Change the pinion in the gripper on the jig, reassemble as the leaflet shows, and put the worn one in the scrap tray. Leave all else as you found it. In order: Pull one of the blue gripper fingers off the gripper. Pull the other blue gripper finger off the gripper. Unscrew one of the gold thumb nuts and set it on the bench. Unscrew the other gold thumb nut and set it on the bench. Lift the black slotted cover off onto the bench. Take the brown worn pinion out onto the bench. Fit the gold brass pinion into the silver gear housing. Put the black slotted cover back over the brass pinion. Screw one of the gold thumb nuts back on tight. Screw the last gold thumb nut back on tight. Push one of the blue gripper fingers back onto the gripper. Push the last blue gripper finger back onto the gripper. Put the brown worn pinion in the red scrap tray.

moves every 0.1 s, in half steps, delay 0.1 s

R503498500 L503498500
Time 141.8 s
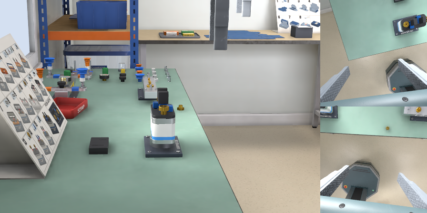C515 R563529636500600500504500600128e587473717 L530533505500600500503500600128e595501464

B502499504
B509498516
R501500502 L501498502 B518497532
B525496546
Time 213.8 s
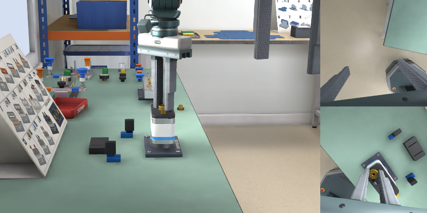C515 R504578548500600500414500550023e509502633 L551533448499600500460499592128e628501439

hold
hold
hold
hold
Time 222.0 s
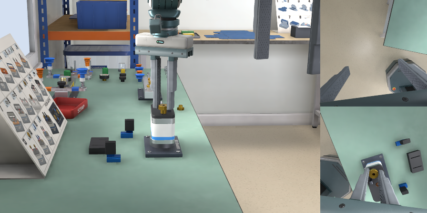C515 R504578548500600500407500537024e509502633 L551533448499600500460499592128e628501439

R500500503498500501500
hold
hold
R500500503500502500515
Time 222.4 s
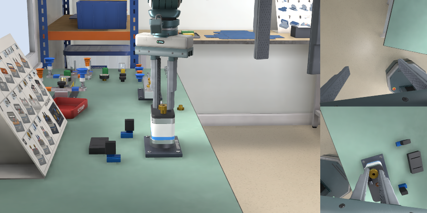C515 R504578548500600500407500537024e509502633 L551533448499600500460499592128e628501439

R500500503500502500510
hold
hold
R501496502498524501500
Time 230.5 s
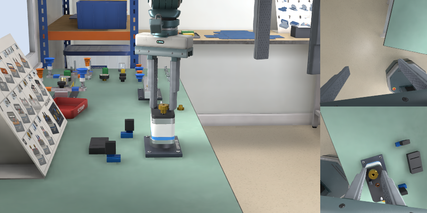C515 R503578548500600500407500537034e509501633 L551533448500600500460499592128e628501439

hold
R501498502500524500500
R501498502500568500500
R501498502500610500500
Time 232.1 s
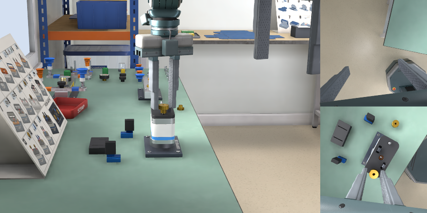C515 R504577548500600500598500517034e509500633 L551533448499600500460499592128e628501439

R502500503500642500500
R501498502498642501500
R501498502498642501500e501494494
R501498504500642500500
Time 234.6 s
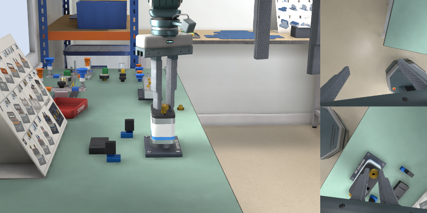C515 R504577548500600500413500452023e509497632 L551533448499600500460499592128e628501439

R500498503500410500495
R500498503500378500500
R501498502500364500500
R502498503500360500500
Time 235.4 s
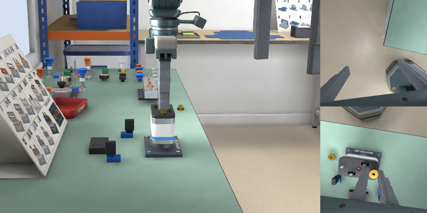C515 R504577548500600500526500403023e509499633 L551533448500600500460499592128e628501439

R500498503500356500500
R500500503500358500500
R500500503500358500500
R500500503500358500500
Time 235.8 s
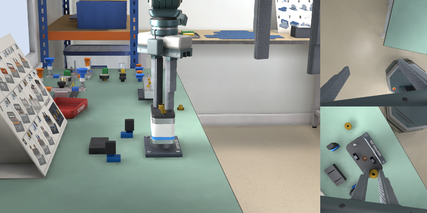C515 R504577548500600500584500446023e509499633 L551533448499600500460499592128e628501439

R500500503500356500500
R500500503500358500500
R500500503500358500500
R500500503500358500500e501500492
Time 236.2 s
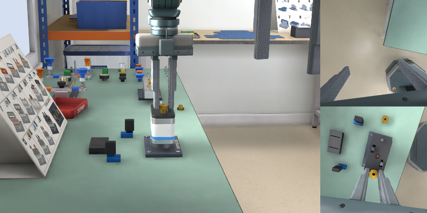C515 R504577548500600500594500535023e509501633 L551533448499600500460499592128e628501439

R500500503501356502500
R500500503500356503500
R500500503498358501500
R500500503500358500500
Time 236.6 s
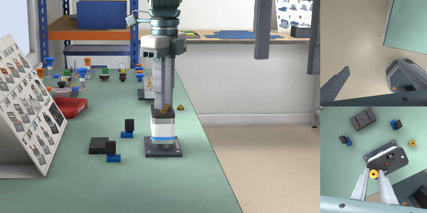C515 R504577548500600500547500589023e509500633 L551533448500600500460499592128e628501439

R500500503500358500500
R500500503501358502500
R500500503500358503500
R500500503498356501500
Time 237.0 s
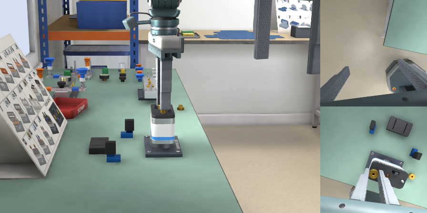C515 R504577548500600500457500590023e509502633 L551533448499600500460499592128e628501439

R500498503500364500500e501498494
R500498500500404500500
R500496500501448502500
R501492502
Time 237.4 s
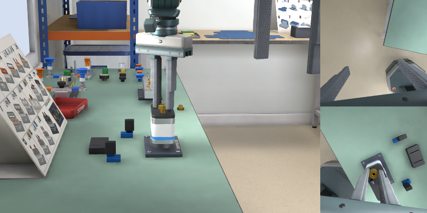C515 R504577548500600500409500542023e509501633 L551533448499600500460499592128e628501439

R501490502
hold
hold
hold
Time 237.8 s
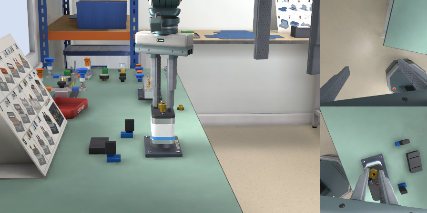C515 R504576548500600500407500537023e509501633 L551533448500600500460499592128e628501439

hold
R500480503
R496466505498504501500
R483458510498516501500
R468466518500532500500
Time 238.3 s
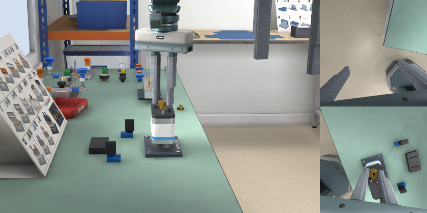C515 R503573548499600500408499539023e509498633 L551533448500600500460499592128e628501439

R444486525499556498500
R426510531499576498500
R417542535500598500500
R414570535500612500500
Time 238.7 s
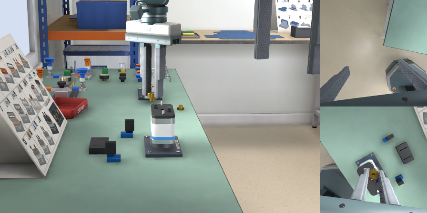C515 R494572552500600500426500567023e508499636 L551533448499600500460499592128e628501439

R425592532501618502500
R438606527500618503500
R458604520500606503500
R473596514500588503500
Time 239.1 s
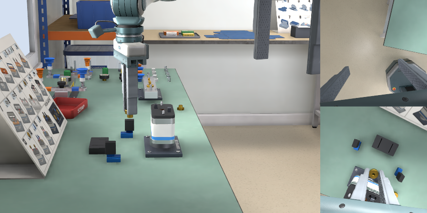C515 R481587557501600500484500599023e508509637 L551533448500600500460499592128e628501439

R486580508498558501500
R494562505498532501500
R498544504498514501500
R502532503
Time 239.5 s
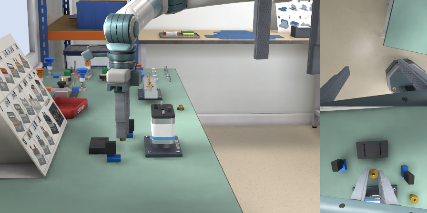C515 R478600558500600500516500599023e509515636 L551533448500600500460499592128e628501439

R501518502
hold
hold
hold
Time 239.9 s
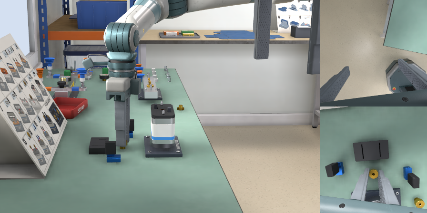C515 R478604558500600500519500598023e509517635 L551533448499600500460499592128e628501439

R502502503500500500540
R502502503500500500540
R501500502500500500532
hold
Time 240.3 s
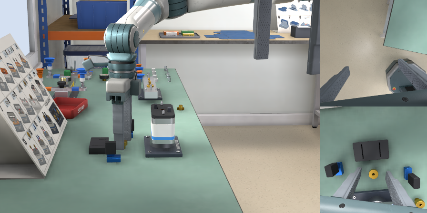C515 R479605558500600500519500598063e509517635 L551533448500600500460499592128e628501439

hold
hold
R501488504500502500500
R501474504500506500500
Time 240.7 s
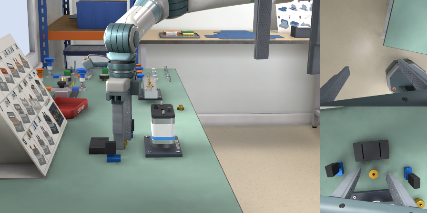C515 R478604558500600500519500598067e509517635 L551533448500600500460499592128e628501439

R501454504500518500500
R504438502500532500500
R506418501500550500500e496452501
R511398502500568500500
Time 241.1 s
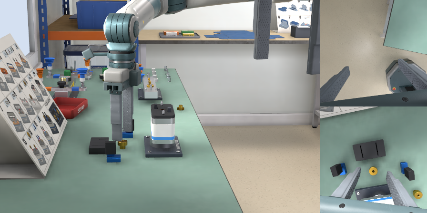C515 R479597558500600500530500595067e509514636 L551533448500600500460499592128e628501439

R520382503500582500500
R532372504500592500500
R546382506500592500500
R561402506500584500500
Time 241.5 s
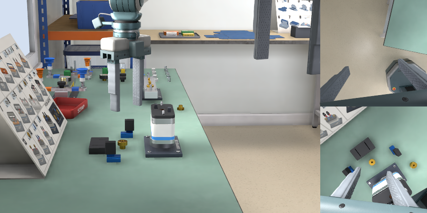C515 R482578558499600500571500571067e508503639 L551533448500600500460499592128e628501439

R572436508499576498500
R579472507499570498500
R580508509499566498500
R576540507502564499500
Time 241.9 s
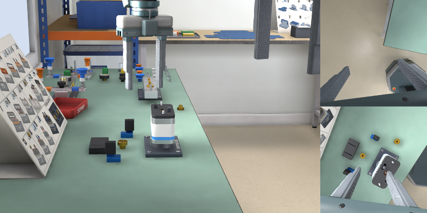C515 R494568558499600500594501533067e508495643 L551533448500600500460499592128e628501439

R561560506500554497500
R540564504499534498500
R520556503499516498500
R510546503e500522493
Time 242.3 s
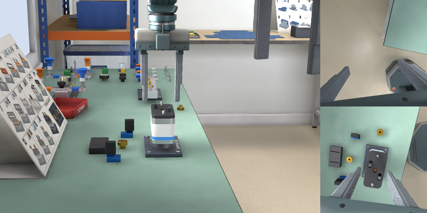C515 R503577559500600500600500506067e507499644 L551533448500600500460499592128e628501439

R504530502500502500500e500512490
R501516502e500508490
hold
hold
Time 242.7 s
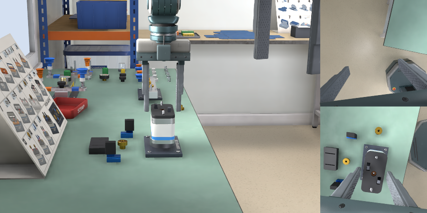C515 R503582559500600500600500504067e507501643 L551533448499600500460499592128e628501439

hold
hold
R502498503500500500494
hold
R501498502500500500494
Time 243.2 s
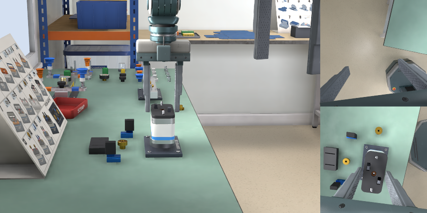C515 R504582559500600500600500504061e507502643 L551533448500600500460499592128e628501439

R501498502
R501498502500500500494
hold
R501498502498500501494
R502496503
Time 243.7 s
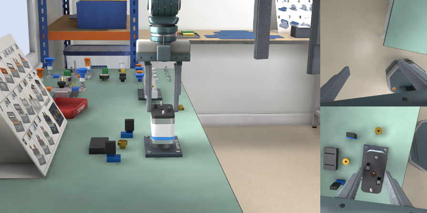C515 R504582559500600501600500504055e507502643 L551533448500600500460499592128e628501439

R502490503
R502478503
R502468503
R502462503
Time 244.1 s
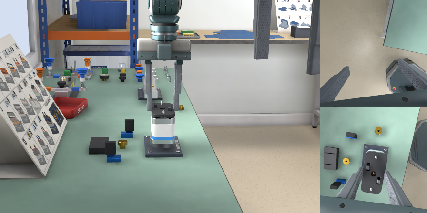C515 R504581559499600500600501504055e507500644 L551533448500600500460499592128e628501439

R502468503
hold
hold
hold
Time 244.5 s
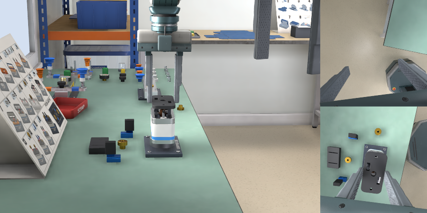C515 R504576559499600500600501504055e507498644 L551533448499600500460499592128e628501439

R500496503
hold
R502496499
R502488486
R503478466
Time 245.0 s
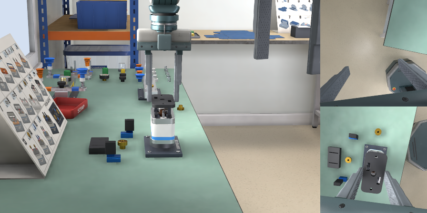C515 R504576559500600500600500504055e507498643 L551533448500600500460499592128e628501439

R505470438
R506468412
R508480391500498500500
R506496382
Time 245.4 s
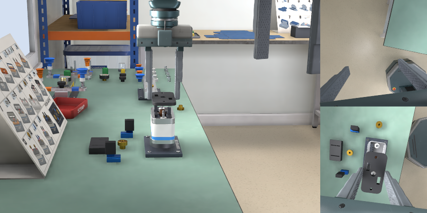C515 R504572548500600500600500504055e509496630 L551533448500600500460500592128e628501439

R506526388
R505556400
R504590423
R504614440
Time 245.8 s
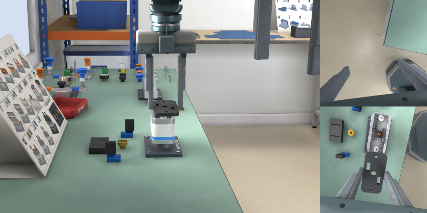C515 R505577529501600501600499505055e514502612 L551533448500600500460499592128e628501439

R502624462
R504618478
R503596490
R503572498
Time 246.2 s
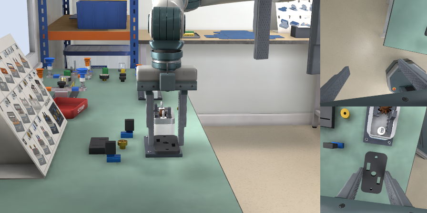C515 R505594522500600501600500505055e518512605 L551533448500600500460500592128e628501439

R501550502
R501534502
R501520502
hold
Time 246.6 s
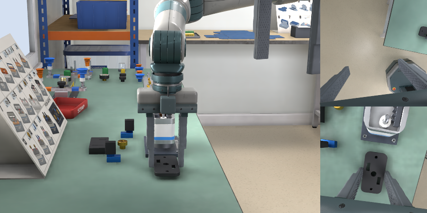C515 R506605521500600500600500505055e519518604 L551533448499600500460499592128e628501439

hold
hold
R502500503500500500514
R502500503500500500513
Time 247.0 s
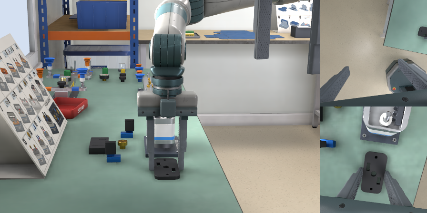C515 R506606521500600500600500505055e519519604 L551533448499600500460499592128e628501439

hold
hold
R500494503
R500476503500498500500
R499454506500496500500
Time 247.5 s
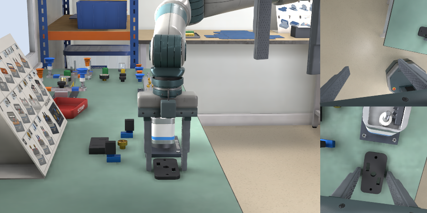C515 R506606521500600500600500505068e519519604 L551533448500600500460499592128e628501439

R501424512500486500500
R502400523500474500500
R501382543500462500500
R499376567500454500500
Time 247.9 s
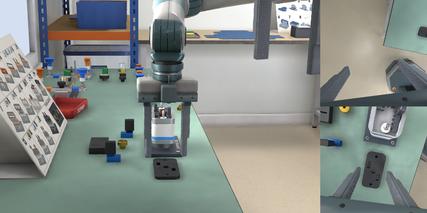C515 R505594523500600500599500515068e516509608 L551533448500600500460499592128e628501439

R498384593499450498500
R499398612499448498500e467434608
R497422626502450499500
R498448627502452499500
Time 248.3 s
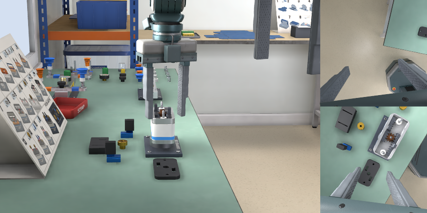C515 R505577536499600499592501539068e511500621 L551533448499600500460499592128e628501439

R497482613502460499500
R498510593502470499500
R498530563502482499500
R500538537502490499500
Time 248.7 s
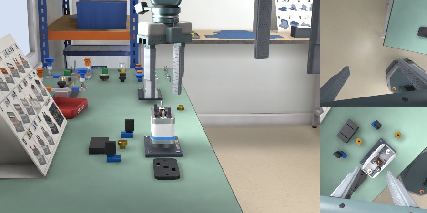C515 R504572556499600499579501561068e508497642 L551533448499600500460499592128e628501439

R500528517
hold
R501504504
hold
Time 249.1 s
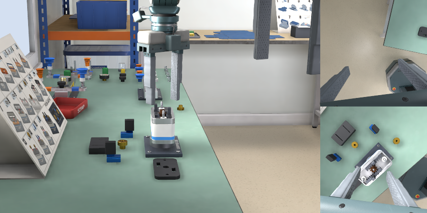C515 R504577559499600500577501563068e507499644 L551533448500600500460499592128e628501439

hold
hold
R500512503500500500460
R500526503500500500460
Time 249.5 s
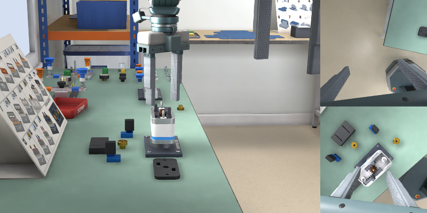C515 R504577559500600500577500563056e507499644 L551533448500600500460499592128e628501439

R501532502500500500466
R501528502
R501518502
hold
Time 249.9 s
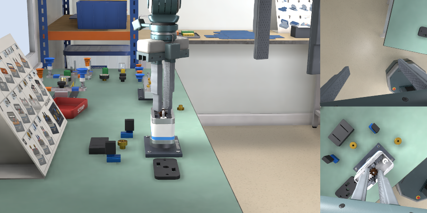C515 R504582559500600500577500563022e507502643 L551533448500600500460499592128e628501439

hold
hold
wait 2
R501498502500500500494
hold
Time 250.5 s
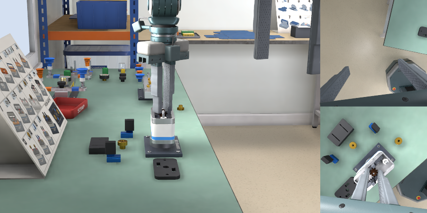C515 R504583559500600500577500563019e507503643 L551533448500600500460499592128e628501439

R502498503500500500494
R502498503500500500494
R502498503500500500495
hold
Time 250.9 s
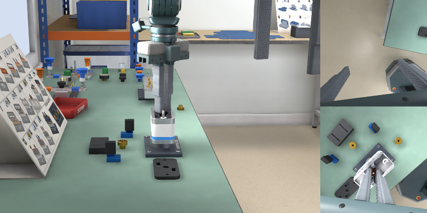C515 R504583559500600500577500563011e507503643 L551533448500600500460499592128e628501439

hold
R501496502500500500496
R501490502
R501480502
R500470503
R500466503
R501470504
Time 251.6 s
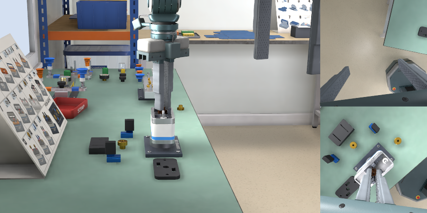C515 R504580559500600500577500563011e507501643 L551533448500600500460499592128e628501439

R502482503
hold
hold
hold
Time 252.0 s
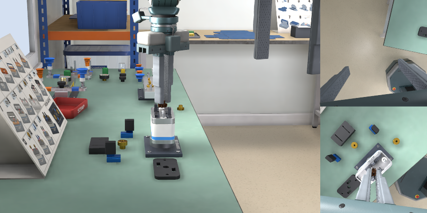C515 R504577559500600500577500563011e507500644 L551533448500600500460499592128e628501439

R501478504
R499462508
R493454527
R487462551
R479484584499500498500
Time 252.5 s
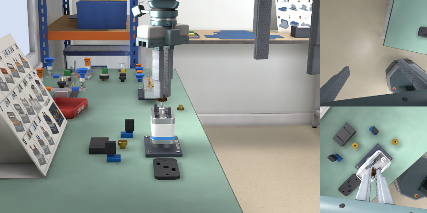C515 R503571561500600500577500563011e507496647 L551533448499600500460499592128e628501439

R473508610e503504604
R467536629
R465558636
R467578632
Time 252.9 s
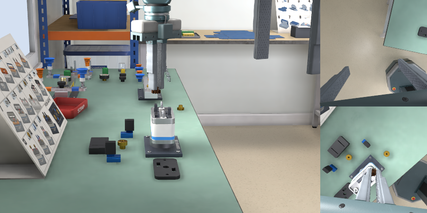C515 R499572576500600500577500563011e508497661 L551533448499600500460499592128e628501439

R470594623
R475604602
R481606580
R488596553e510544527
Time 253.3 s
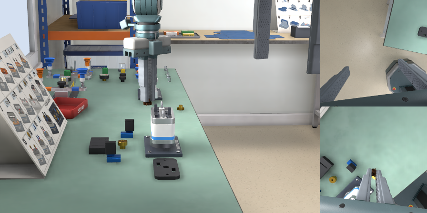C515 R493590598501600500577500563011e512507681 L551533448499600500460499592128e628501439

R493578532
R498556514
R500538507
R501520502
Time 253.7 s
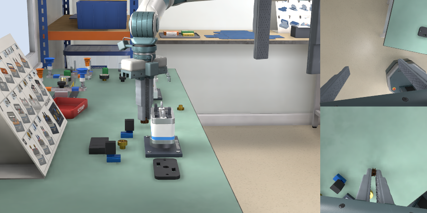C515 R491603604501600500577500563011e512512683 L551533448500600500460500592128e628501439

hold
R503502500
hold
hold
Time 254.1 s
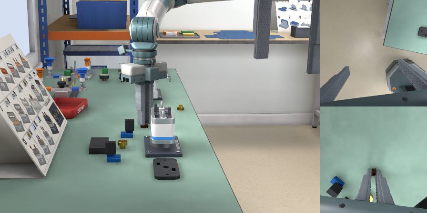C515 R491604604500600500577500563011e513513683 L551533448499600500460500592128e628501439

R503502500500500500515
hold
hold
hold
